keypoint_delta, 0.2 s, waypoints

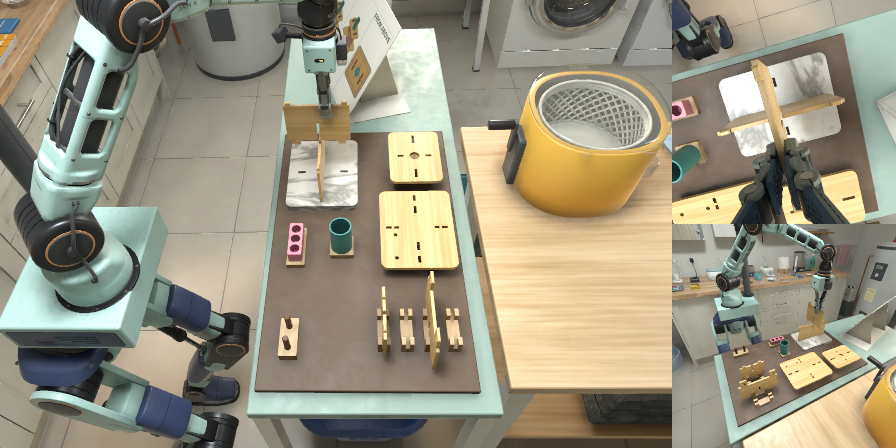R -58 724 874, 0 100 0, 3 0 100, 5. Base. Camera 953, -4 79 61, 100 5 0

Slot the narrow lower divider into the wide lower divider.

R501504500500499504500499495 B500500500
